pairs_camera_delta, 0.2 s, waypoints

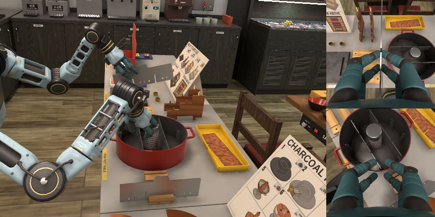R -68 77 977, 14 54 83, 93 23 -30, 14, tips 19 -15 131, 19 15 131, -19 15 131, -19 -15 131. L -134 -150 1206, 61 66 44, 16 44 -88, 0, tips 19 6 130, 19 -5 130, -19 -5 130, -19 6 130. Base. Camera 668, 7 -90 -44

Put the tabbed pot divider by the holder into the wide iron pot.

R: position x=+4 y=+14 z=-28 rotation rx=-2.0 ry=+10.0 rz=+6.0 grip=+1 thumb thumb_x=+0 thumb_y=+0 thumb_z=+0 index index_x=+0 index_y=+1 index_z=+0 middle middle_x=+0 middle_y=+1 middle_z=+0 ring ring_x=+0 ring_y=+0 ring_z=+0 | L: position x=+5 y=+19 z=-13 rotation rx=-0.3 ry=-1.1 rz=+1.7 thumb thumb_x=+1 thumb_y=-24 thumb_z=-14 index index_x=+0 index_y=+41 index_z=-41 middle middle_x=+0 middle_y=+40 middle_z=-38 ring ring_x=+0 ring_y=-40 ring_z=-37 | base forward=+0 left=+0 turn_left=+0.0
